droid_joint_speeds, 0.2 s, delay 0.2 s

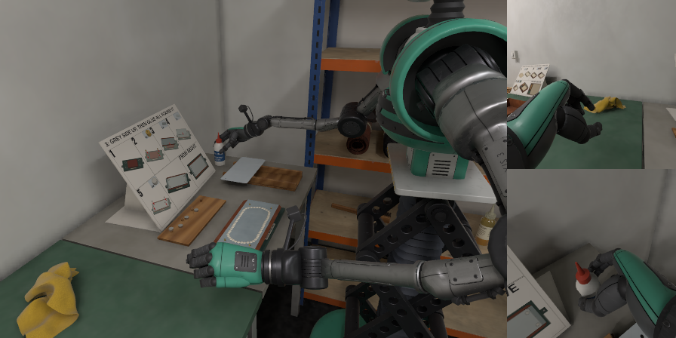R joints 28 23 -5 59 28 -28 58, 674 -362 72, 58 50 -64, 64 -77 -3, 44, tips 15 16 124, 24 75 125, 7 75 125, -10 43 56, -22 42 51. L joints -37 63 -7 116 -70 -43 162, 428 357 132, 79 -24 -57, -59 -56 -59, 14, tips 15 -27 124, 15 -67 126, 7 -44 74, -10 -40 66, -21 -39 60. Torso joints 347. Base. Camera 178 829 579, 26 -87 -43, -96 -28 -1

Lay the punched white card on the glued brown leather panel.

[-0.56, 0.32, 0.18, 0.82, 0.16, -0.33, 0.02, 0.31, 0.000, 0.000, 0.000, 0.000, 0.000, 0.000, 0.000, 0.000, 0.000, 0.000, -0.011, 0.002, 0.004, -0.007, 0.017, 0.00, 0.00, 0.00, -0.01, 0.00, 0.01, 0.01, 0.86, 0.000, 0.000, 0.000, 0.000, 0.000, 0.000, 0.000, 0.000, 0.000, 0.000, 0.000, 0.000, 0.000, 0.000, 0.000, 0.000, 0.000, 0.000, 0.00]
